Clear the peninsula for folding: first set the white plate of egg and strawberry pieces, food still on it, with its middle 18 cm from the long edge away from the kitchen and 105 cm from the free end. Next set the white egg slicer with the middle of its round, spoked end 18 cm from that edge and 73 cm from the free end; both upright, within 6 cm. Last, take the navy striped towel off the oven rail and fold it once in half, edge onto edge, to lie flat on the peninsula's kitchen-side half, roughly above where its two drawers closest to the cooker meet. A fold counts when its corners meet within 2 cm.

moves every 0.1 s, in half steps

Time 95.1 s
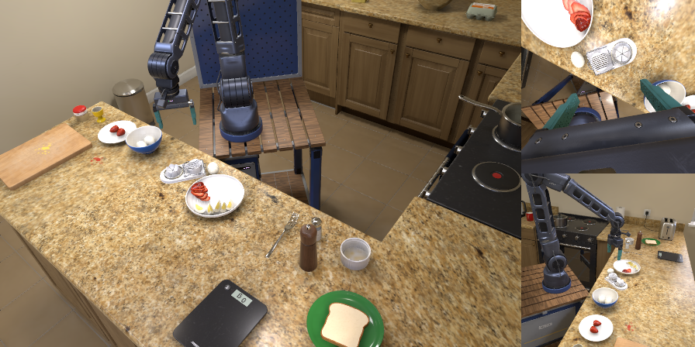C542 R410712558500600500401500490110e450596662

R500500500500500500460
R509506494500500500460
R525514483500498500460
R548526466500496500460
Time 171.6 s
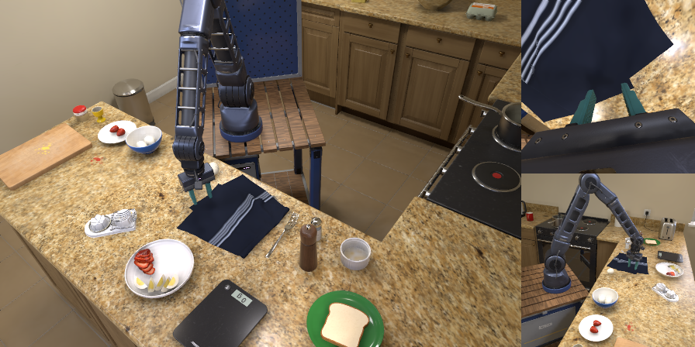C542 R430756506501600501415502448046e447606589

R480516522500466500500
R485532517500476500500
R493540507
R497536505502494500500
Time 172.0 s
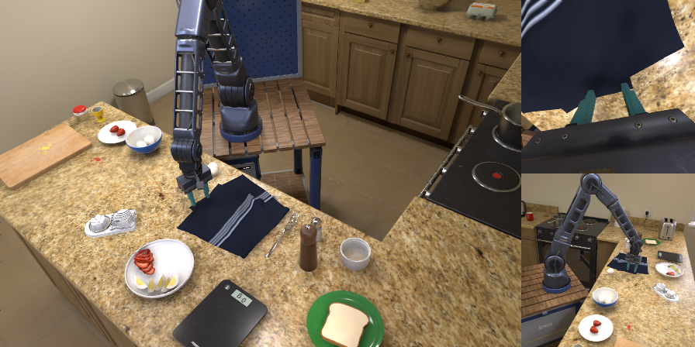C542 R428761508501600501422502437046e444606588

R498530500
R498526500
R500518500
hold
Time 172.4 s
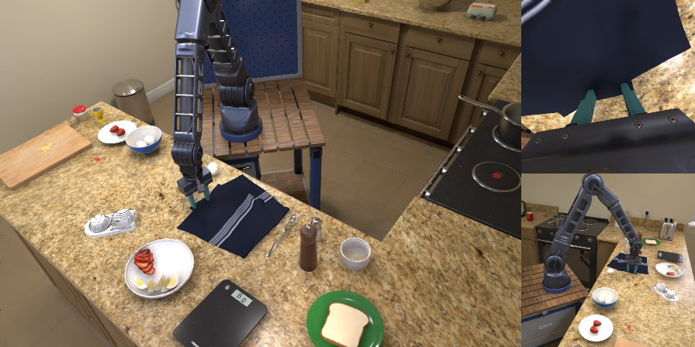C542 R428763508501600501423502436046e443608585

hold
R500514502500500498540
R500512502502500498540
R500512502502500498540
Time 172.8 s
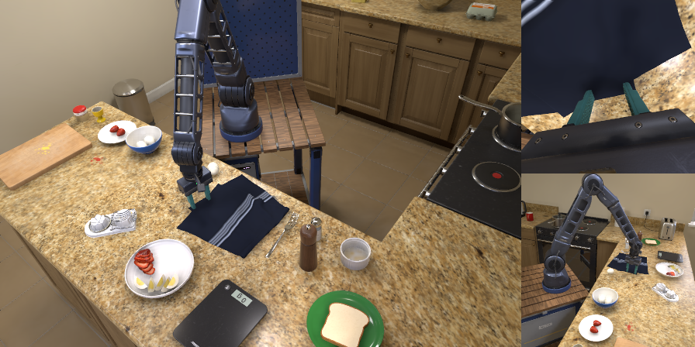C542 R428763508501600501423502436064e443608586

R500510500502500500540
R500510500502500500533
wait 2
R500510502
hold
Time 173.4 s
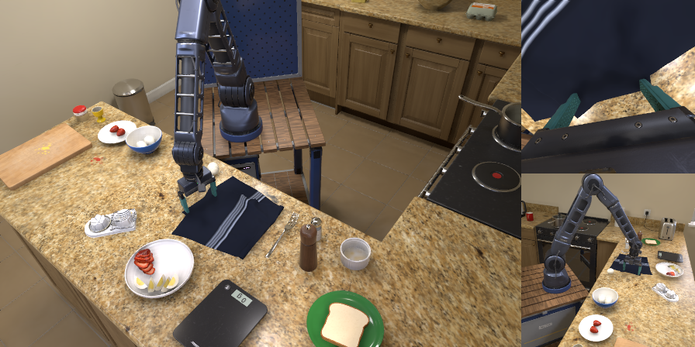C542 R428763508500600500423500436108e444607586

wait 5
R500494500502500498500
R500488502
R500480502502502498500
R500478502
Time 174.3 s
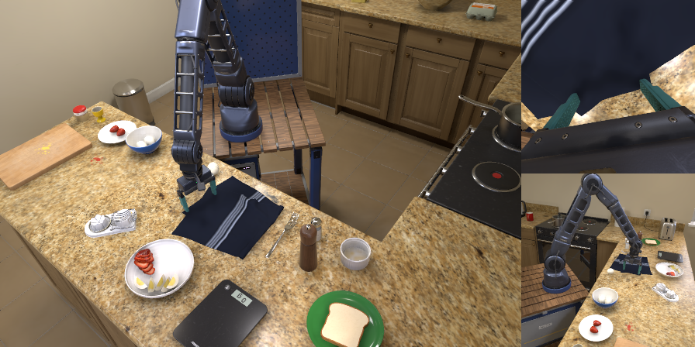C542 R428762508501600500423501436108e444607587

R500482500
hold
hold
hold
R500498500500500500460
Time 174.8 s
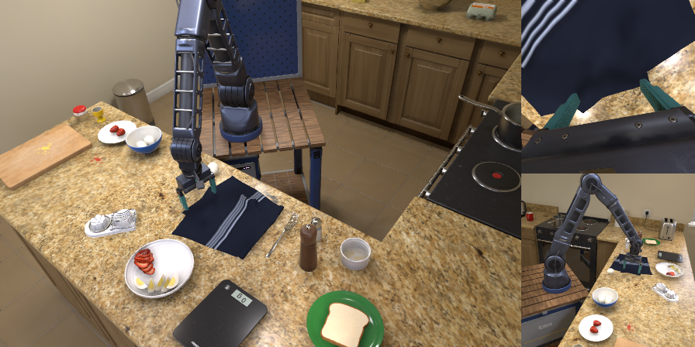C542 R428759508502600501423502437108e444606588

R500498500500500500460
R500500500500500500460
R500500500500500500460
R500500500500500500465
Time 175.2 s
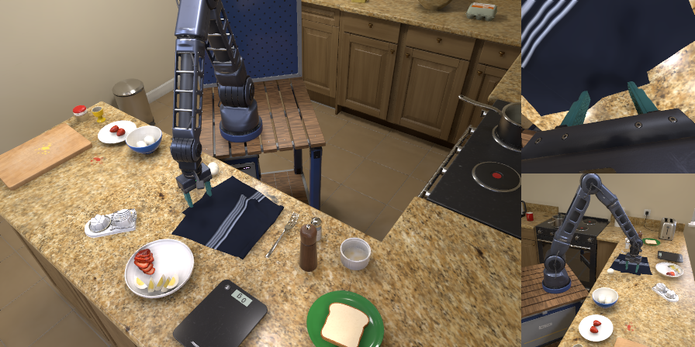C542 R428759508502600501423502437068e444606588

hold
hold
hold
hold
R493498495
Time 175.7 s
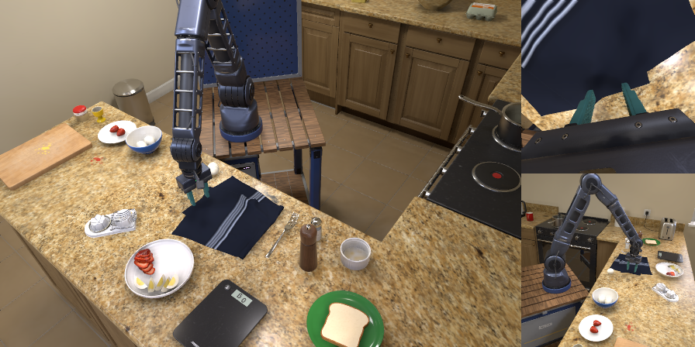C542 R428759508502600501423502437048e444606588

R486498491
R479496486500502502500
R477496484
R477496484
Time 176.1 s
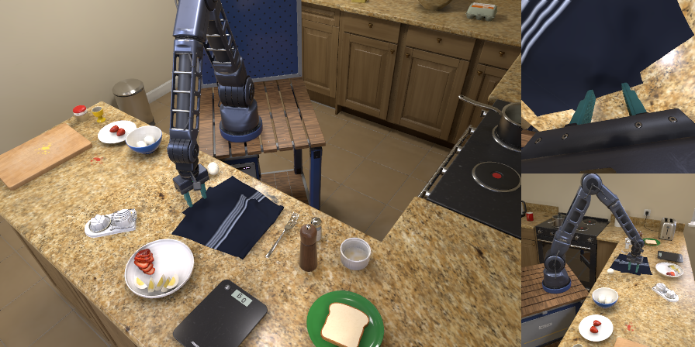C542 R425759506501600501422501437048e443607587

R479500486498502502500
R484506489
R491512494
R495518497
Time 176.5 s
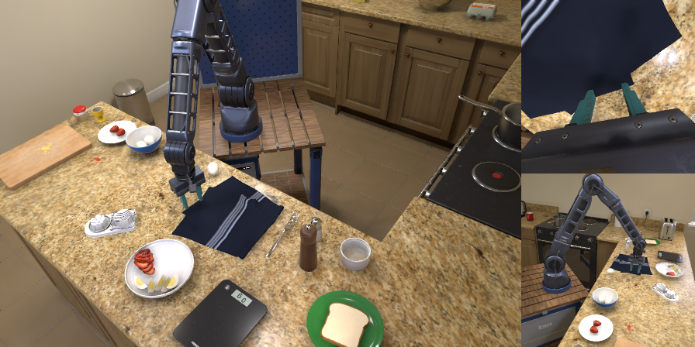C542 R422760504500600500422500438048e442608586

R498520498
R500520498
R500518500
R500514500
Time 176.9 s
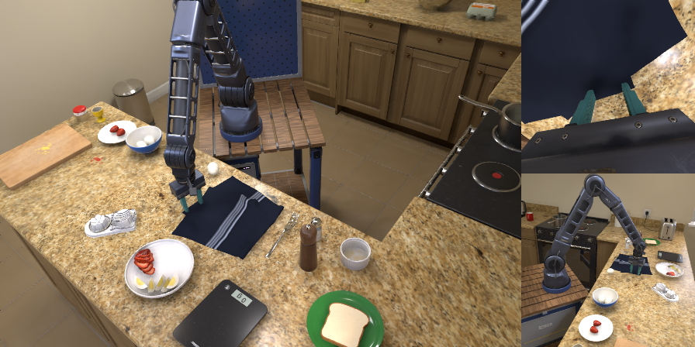C542 R421763504500600500422500438048e442609583

hold
hold
hold
R500500502
R500494502500502500500
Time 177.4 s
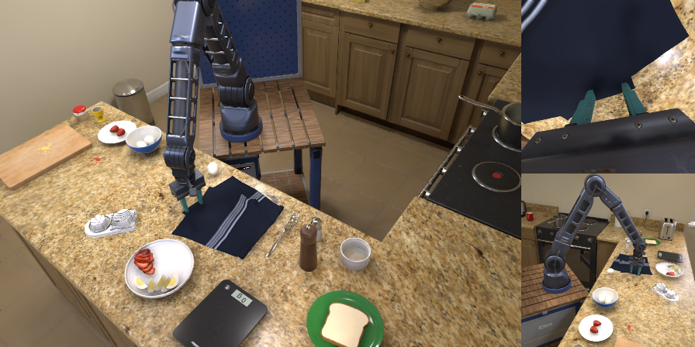C542 R421763504500600501422501438048e441609583

R498492502
R498494502500504500500
R496496503500504498500
R497500505502506498500
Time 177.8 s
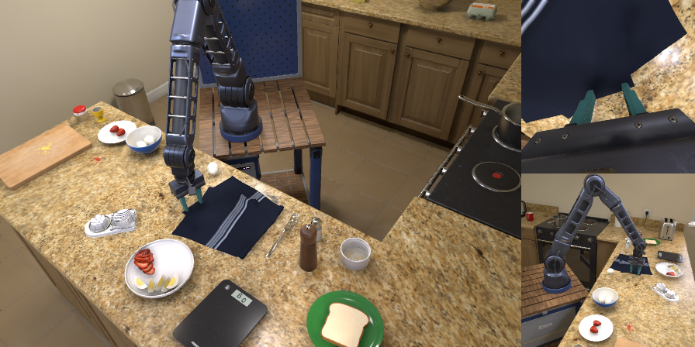C542 R421762504501600501420501439048e441609584

R497504505
R496510503
R498516500500502500500
R498518500
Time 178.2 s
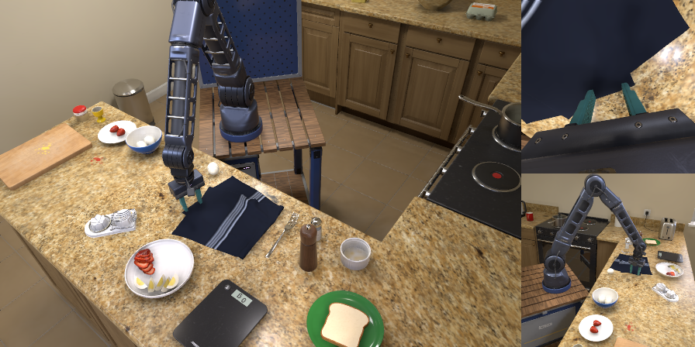C542 R421763505501600501419502441048e441609583

R500518500
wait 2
R500516502502498500540
R503514504500492500540
R503512507500484500540
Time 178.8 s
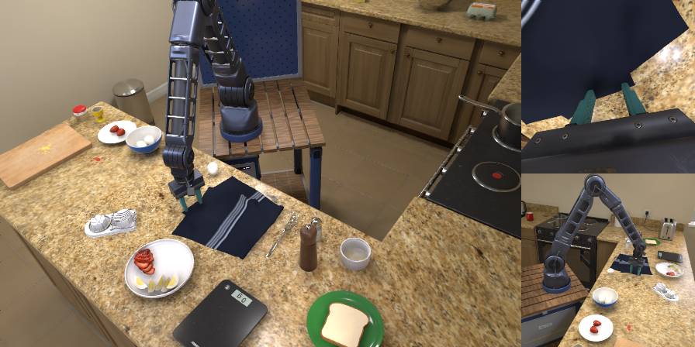C542 R421763505501600501420501440048e441609583

R506512509500476500540
R508510511502474500540
R506510509500482500540
R503510506502490500523
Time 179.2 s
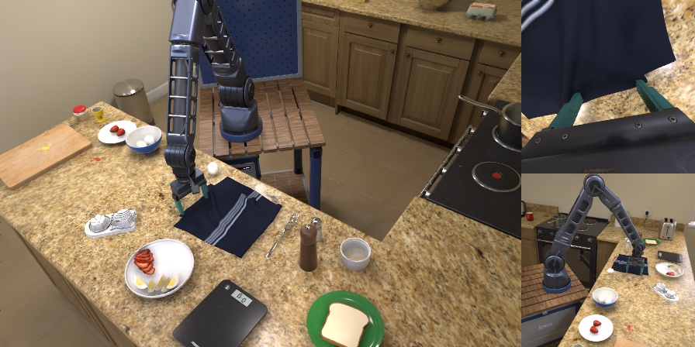C542 R422763506501600500428501431105e440609585

hold
hold
hold
R502484500
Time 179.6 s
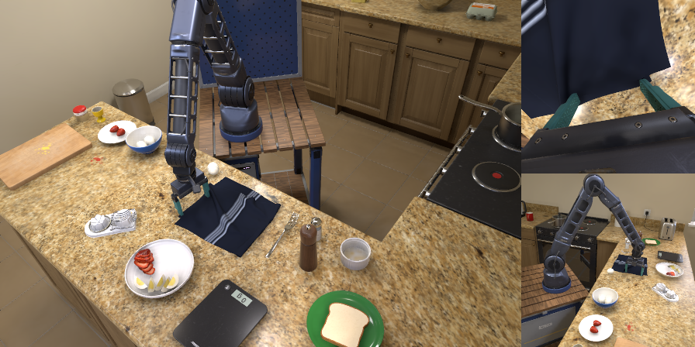C542 R422763506500600500429501430108e440608585

R507472497
R533464481500496500500
R563470465500494500500
R592482449500494500500
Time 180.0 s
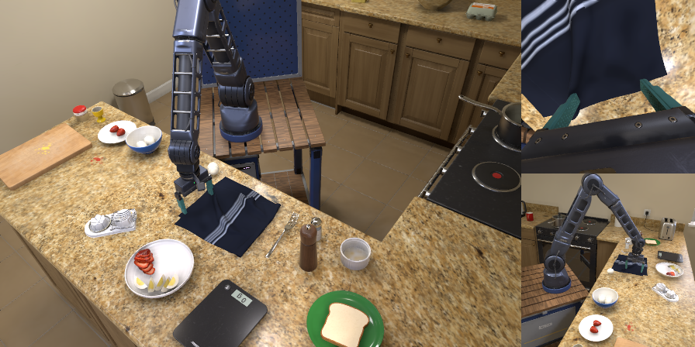C542 R426758504501600501430501429109e443607587

R605490441500492500500
R612496435500492500500
R614498435500492500500
R614500435500492500500
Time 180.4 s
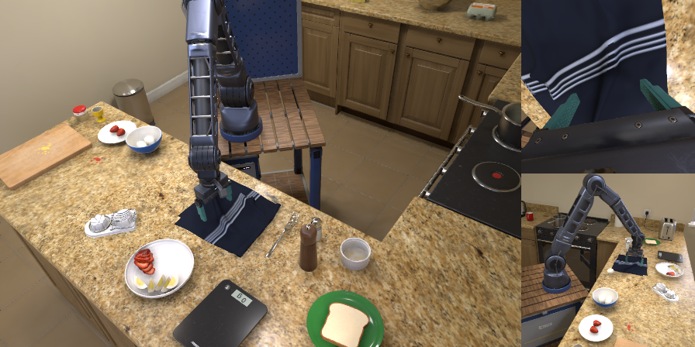C542 R447757493500600501434501425109e448609581

R612500437500492500500
R601506442500492500500
R586512451
R557524467498496500500
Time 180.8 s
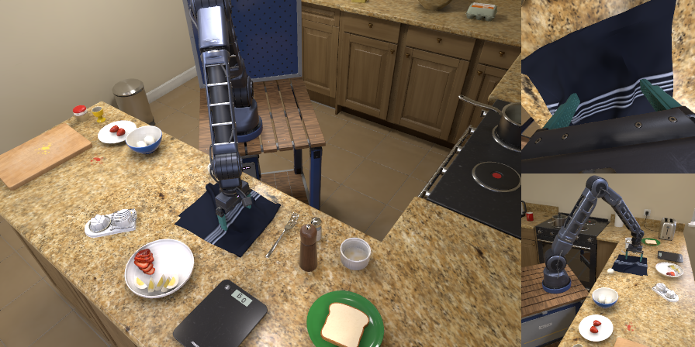C542 R463759483500600501437501423109e455613574

R531532484
R509536496
R502530500
R500520500
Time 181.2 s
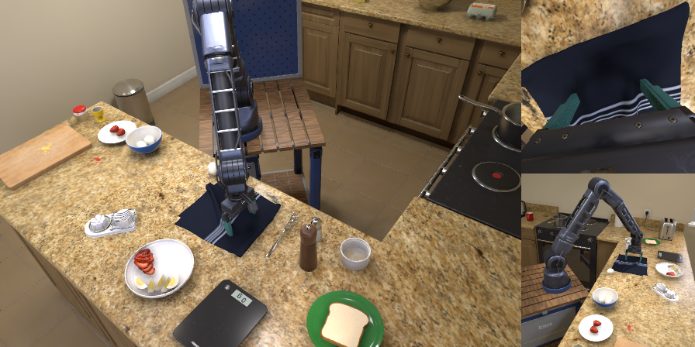C542 R466763482500600500437500422109e456616570

hold
hold
hold
R505510495
R510508488
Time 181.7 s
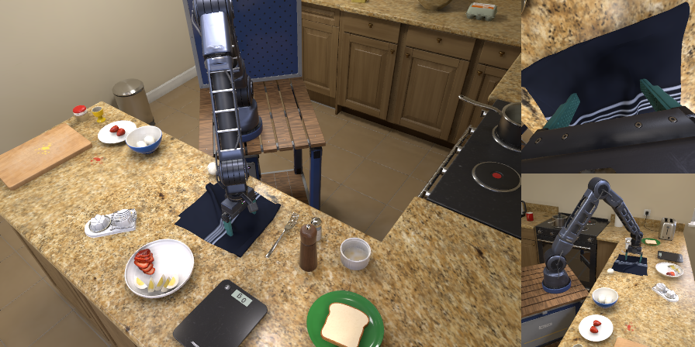C542 R466763482500600500437500422109e456616570

R515508481
R519508480
R517508484502494500500
R515508493502488500500
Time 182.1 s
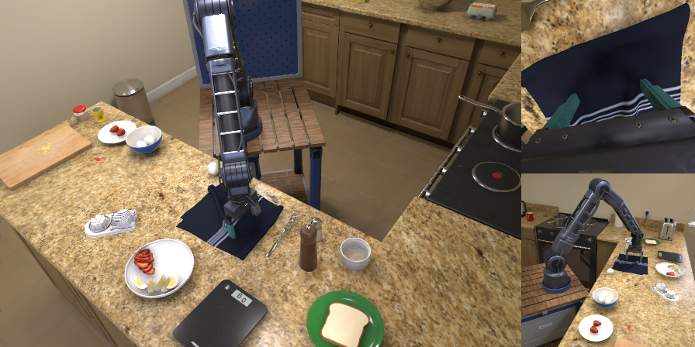C542 R468763479500600500437500422109e457617568

R515506503500476500500
R515506515500464498500
R515508526502456498500
R508508533502452500500
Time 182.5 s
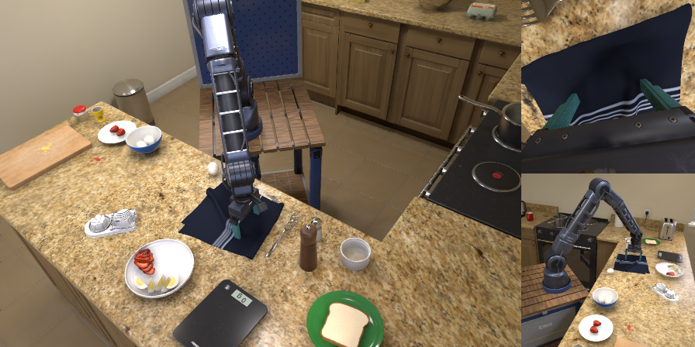C542 R470763480500600500452500412109e456617568

R508506539502450500500
R501506545502448500500
R497506547502448500500
R495506550502448500500
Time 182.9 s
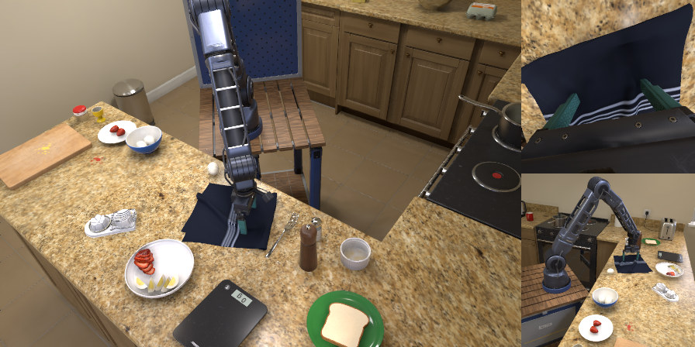C542 R471763486500600500476500403109e453614572

R495506550502450500500
R497506547502450500500
R500506543502450500500
R504508540502448500500
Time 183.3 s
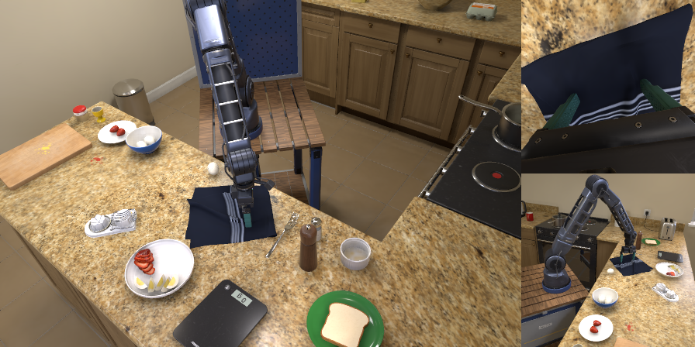C542 R471763493500600500504500400109e450612576

R503508538502448500500
R503506538502448500500
R501506536502448500500
R499506537500448500500
